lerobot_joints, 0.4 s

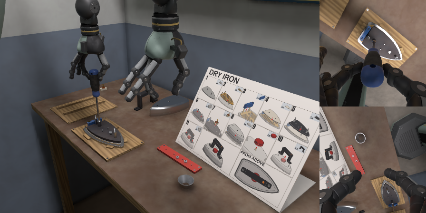R joints 125 63 -132 134 -72 4 1, 380 -311 303, 0 0 -100, -90 43 0, 36, tips 0 -28 145, 23 102 130, 0 26 146, -23 102 129. L joints 111 14 -129 110 -54 9 -66, 462 76 239, -1 3 -100, 38 -93 -3, 25, tips 0 22 144, 23 -78 145, 0 -21 146, -23 -78 145. Torso joints 899. Base. Camera -101 -686 550, 70 57 -43, 63 -78 -1
{"right_j1.pos": 125.3, "right_j2.pos": 63.4, "right_j3.pos": -132.4, "right_j4.pos": 134.0, "right_j5.pos": -72.3, "right_j6.pos": 3.7, "right_j7.pos": 0.7, "right_grip.pos": 29, "right_thumb_x.pos": 0.0, "right_thumb_y.pos": -27.6, "right_thumb_z.pos": 144.8, "right_index_x.pos": 23.0, "right_index_y.pos": 101.9, "right_index_z.pos": 129.8, "right_middle_x.pos": 0.0, "right_middle_y.pos": 26.1, "right_middle_z.pos": 146.5, "right_ring_x.pos": -23.0, "right_ring_y.pos": 102.0, "right_ring_z.pos": 129.4, "left_j1.pos": 110.5, "left_j2.pos": 13.5, "left_j3.pos": -128.8, "left_j4.pos": 109.5, "left_j5.pos": -53.6, "left_j6.pos": 8.7, "left_j7.pos": -66.2, "left_grip.pos": 20, "left_thumb_x.pos": 0.0, "left_thumb_y.pos": 22.2, "left_thumb_z.pos": 144.3, "left_index_x.pos": 23.0, "left_index_y.pos": -77.9, "left_index_z.pos": 144.7, "left_middle_x.pos": 0.0, "left_middle_y.pos": -20.6, "left_middle_z.pos": 145.9, "left_ring_x.pos": -23.0, "left_ring_y.pos": -77.9, "left_ring_z.pos": 144.5, "t1.pos": 898.7, "forward.pos": 0.0, "left.pos": 0.0, "turn_left.pos": 0.0}

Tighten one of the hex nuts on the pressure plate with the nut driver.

{"right_j1.pos": 125.1, "right_j2.pos": 63.3, "right_j3.pos": -132.5, "right_j4.pos": 134.0, "right_j5.pos": -72.1, "right_j6.pos": 3.5, "right_j7.pos": 0.7, "right_grip.pos": 29, "right_thumb_x.pos": 0.0, "right_thumb_y.pos": -28.1, "right_thumb_z.pos": 145.2, "right_index_x.pos": 23.0, "right_index_y.pos": 102.5, "right_index_z.pos": 129.4, "right_middle_x.pos": 0.0, "right_middle_y.pos": 26.2, "right_middle_z.pos": 146.4, "right_ring_x.pos": -23.0, "right_ring_y.pos": 102.8, "right_ring_z.pos": 128.6, "left_j1.pos": 111.2, "left_j2.pos": 13.1, "left_j3.pos": -129.6, "left_j4.pos": 110.6, "left_j5.pos": -52.4, "left_j6.pos": 7.3, "left_j7.pos": -114.8, "left_grip.pos": 8, "left_thumb_x.pos": 0.0, "left_thumb_y.pos": -1.9, "left_thumb_z.pos": 133.6, "left_index_x.pos": 23.0, "left_index_y.pos": -78.3, "left_index_z.pos": 144.7, "left_middle_x.pos": 0.0, "left_middle_y.pos": 17.2, "left_middle_z.pos": 125.1, "left_ring_x.pos": -23.0, "left_ring_y.pos": -77.6, "left_ring_z.pos": 144.7, "t1.pos": 900.0, "forward.pos": 0.0, "left.pos": -0.1, "turn_left.pos": 0.0}
